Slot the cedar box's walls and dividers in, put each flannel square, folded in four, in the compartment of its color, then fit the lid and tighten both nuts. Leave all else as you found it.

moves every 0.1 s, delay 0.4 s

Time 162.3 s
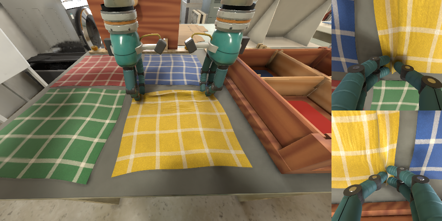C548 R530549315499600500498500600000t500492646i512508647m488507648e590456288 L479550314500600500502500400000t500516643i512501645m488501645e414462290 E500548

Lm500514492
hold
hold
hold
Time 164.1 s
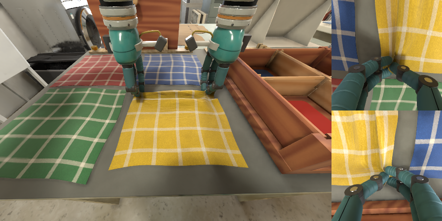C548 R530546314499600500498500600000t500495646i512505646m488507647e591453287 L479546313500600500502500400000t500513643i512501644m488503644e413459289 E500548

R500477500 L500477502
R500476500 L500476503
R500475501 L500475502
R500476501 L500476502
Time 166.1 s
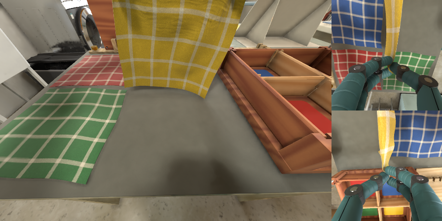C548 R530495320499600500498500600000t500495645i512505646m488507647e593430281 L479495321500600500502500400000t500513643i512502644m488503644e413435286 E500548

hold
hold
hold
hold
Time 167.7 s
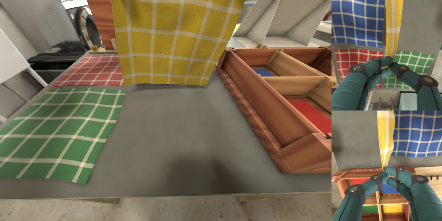C548 R530493320499600500498500600000t500495645i512505646m488507647e593429281 L479494322500600500502500400000t500513643i512502644m488503644e413434286 E500548

hold
hold
hold
hold
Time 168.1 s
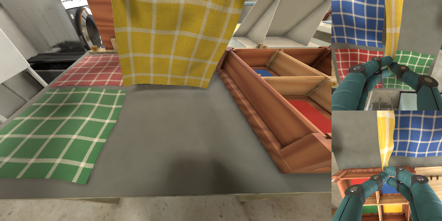C548 R530493320499600500498500600000t500495645i512505646m488507647e593429281 L479494322500600500502500400000t500513643i512502644m488503644e413434286 E500548

R500501499 L500500499
R500504497 L500503497
R500507494 L500507494
R500510490e504499497 L501510490
R501512486 L501511486
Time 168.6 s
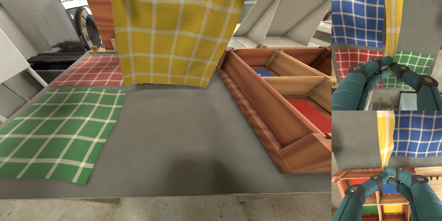C548 R530493320499600500498500600000t500495645i512505646m488507647e593429281 L479494322500600500502500400000t500513643i512502644m488503644e413434286 E500548

R501511484 L501511484
R500512484 L501513484
R500511485 L501511484
R500511484 L500511484
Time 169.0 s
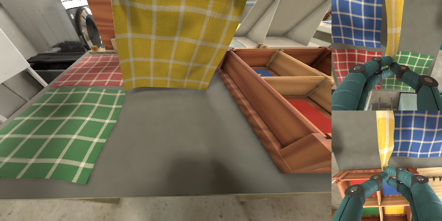C548 R530497317500600500498500600000t500495645i512505646m488507647e595429280 L480497318500600500502500400000t500513643i512502644m488503644e412435285 E500548

R500511483 L500511484
R499511484 L500510484e497499499
R500511485 L500511484
R501511484 L500512484
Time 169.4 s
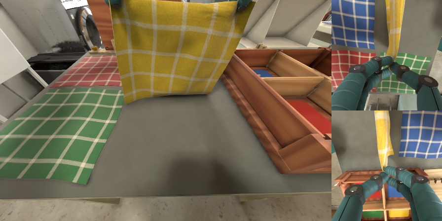C548 R530502310499600500498500600000t500495645i512505646m488507647e597431279 L480502311500600500502500400000t500513643i512502644m488503644e410437285 E500548

R500511485e503500498 L500512485
R499513485e501501499 L500513485
R500513485e502503500 L500513485
R501514485 L500514486
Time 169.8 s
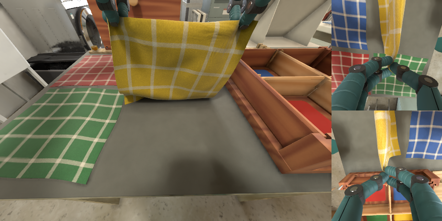C548 R530507303500600500498500600000t500495645i512505646m488507647e599432279 L480507304500600500502500400000t500513643i512502644m488503644e408437285 E500548

R501514485 L500514486
R500512486 L500511486
R500513485 L500512485
R500513485 L501513486
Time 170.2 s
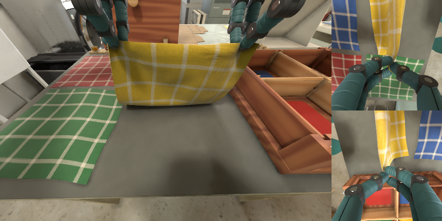C548 R530513296500600500498500600000t500495645i512505646m488507647e600434279 L480513298500600500502500400000t500513643i512502644m488503644e407441285 E500548

R500513486 L501513486
R500513487 L501513485
R500511488 L501512487
R501509489 L500510489
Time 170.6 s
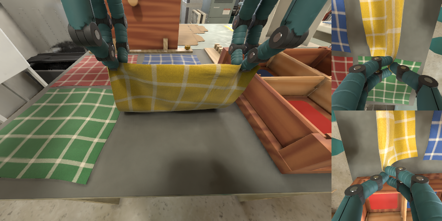C548 R530518289500600500498500600000t500495645i512505646m488507647e600436279 L480518291500600500502500400000t500513643i512502644m488503644e407442285 E500548

R501508491 L500508491
R500506494 L500506494
R500503497 L500503497
R500501499
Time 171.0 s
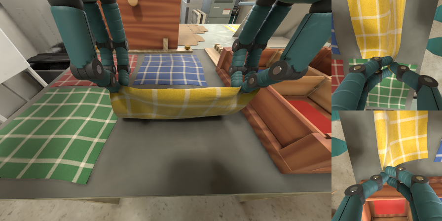C548 R530523284499600500498500600000t500495645i512505646m488507647e600439280 L480524285500600500502500400000t500513643i512502644m488503644e408445286 E500548

hold
hold
R500500498 L501500497
R501499495 L501500494
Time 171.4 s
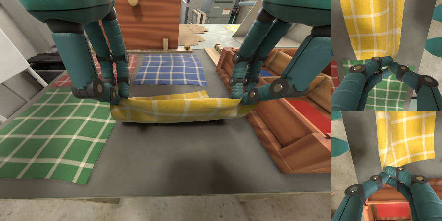C548 R530526282499600500498500600000t500495645i512505646m488507647e600440280 L480526283500600500502500400000t500513643i512502644m488503644e408446286 E500548

R501499491e501496499 L500499491
R501498489e500495499 L500499488
R501498489 L501499487
R502499489 L502498488e505496501
R502499489 L501498488e504495501
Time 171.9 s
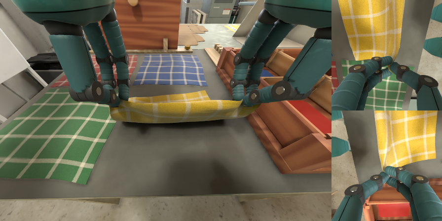C548 R531526280499600500498500600000t500495645i512505646m488507647e600439280 L481526281500600500502500400000t500513643i512502644m488503644e409446287 E500548

R502498489 L500498488
R501498491 L500499491
R500498494 L501498495
hold
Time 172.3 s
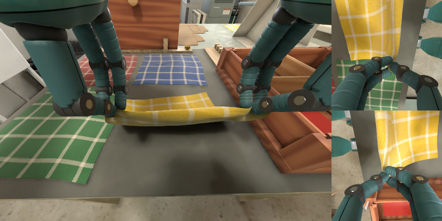C548 R531525275499600500498500600000t500495645i512505646m488507647e600438280 L481525276500600500502500400000t500513643i512502644m488503644e410445287 E500548

L500500499
hold
hold
hold
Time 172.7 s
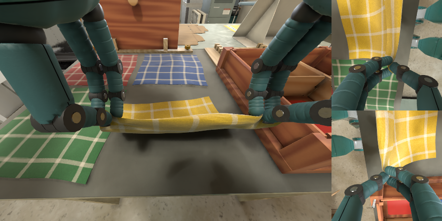C548 R532524272499600500498500600000t500495645i512505646m488507647e601438280 L481524273500600500502500400000t500513643i512502644m488503644e411445287 E500548

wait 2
R500504502500499500500 L499503500500499500500
R499508504500498500500 L499507500500498500500
R498511507500498500500 L498512500500498500500
R498513509500498500500 L497515500500497500500
R498513511500497500500 L497515503500497500500
